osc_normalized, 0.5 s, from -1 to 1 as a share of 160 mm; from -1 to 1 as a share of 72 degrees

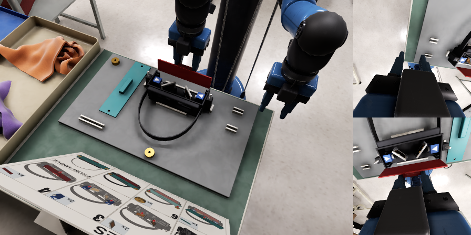R 403 57 115, 1 0 -100, 17 -99 0, 43. L 404 319 121, 6 2 -100, 17 -98 -1, 42. Base. Camera 825 291 632, -44 -27 -86, -56 83 3

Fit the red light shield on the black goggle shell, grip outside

[0.002, -0.001, -0.016, 0.000, 0.000, 0.000, 0.33, 0.000, 0.000, 0.000, 0.000, 0.000, 0.000, 0.11, 0.000, 0.000, 0.000]
